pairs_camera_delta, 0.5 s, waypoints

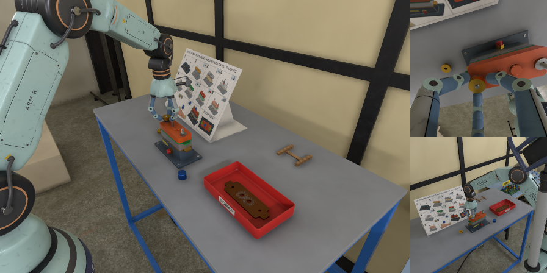R -140 -75 953, 3 84 54, -20 53 -82, 33, tips 0 -25 146, 20 11 145, -22 11 145. Base. Camera 568, -4 -84 -53

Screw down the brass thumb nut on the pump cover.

position x=+0 y=+0 z=+0 grip=+10 thumb thumb_x=+0 thumb_y=-3 thumb_z=+0 index index_x=+6 index_y=+4 index_z=+2 middle middle_x=-3 middle_y=+3 middle_z=+1 | base forward=+0 left=+0 turn_left=+0.0
